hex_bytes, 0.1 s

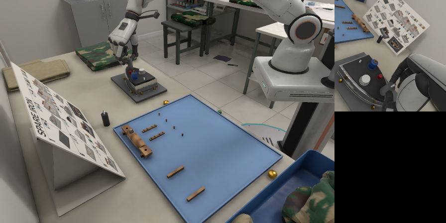R -193 453 965, 0 100 0, -56 0 -83, 8, tips 24 45 154, 25 85 156, 9 64 99, -14 59 87, -31 58 79. Base. Camera 551, -1 61 79, 100 2 0

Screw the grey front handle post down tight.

800800800800800800E788007DB7FC7FD81F800800800800800800800800800800800800800
